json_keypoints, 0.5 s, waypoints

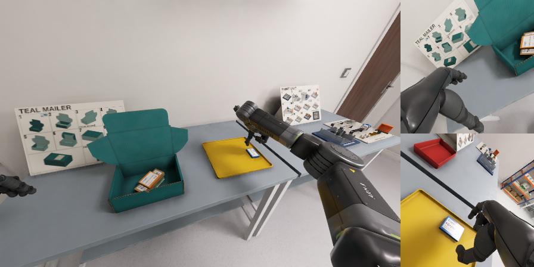R 544 -499 88, 0 1 -100, -2 -100 -1, 43, tips 15 7 118, 15 86 119, 6 44 74, -10 41 66, -22 39 59. L 389 294 196, 0 0 -100, -100 0 0, 96, tips 15 12 123, 21 -106 124, 4 -106 125, -13 -107 122, -28 -104 102. Base. Head -20 29. Camera 116 -32 504, 79 -30 -54, -34 -94 3
{"right": {"points": [544.7, -499.6, 207.8, 545.0, -467.4, 88.1, 543.8, -529.9, 87.6], "thumb": [14.9, 7.3, 118.2], "index": [14.9, 85.7, 119.4], "middle": [6.5, 43.9, 73.8], "ring": [-9.8, 40.6, 66.1], "little": [-21.6, 38.9, 59.3]}, "left": {"points": [388.8, 294.6, 315.6, 330.6, 294.5, 195.7, 446.6, 294.5, 195.5], "thumb": [15.0, 12.0, 123.1], "index": [21.1, -105.7, 124.2], "middle": [4.0, -106.2, 125.3], "ring": [-12.6, -106.9, 121.5], "little": [-28.2, -104.4, 102.2]}, "base": [0.0, 0.0, 0.000], "head": [-0.348, 0.502]}

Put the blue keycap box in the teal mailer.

{"right": {"points": [550.4, -516.2, 176.2, 555.6, -485.2, 56.3, 546.3, -546.8, 56.1], "thumb": [14.9, 8.0, 118.1], "index": [15.0, 85.7, 119.7], "middle": [6.5, 43.9, 73.9], "little": [-21.4, 38.8, 59.3]}, "left": {"points": [388.8, 294.8, 315.4, 330.6, 294.6, 195.5, 446.6, 294.7, 195.4]}, "base": [0.0, -0.1, 0.000]}
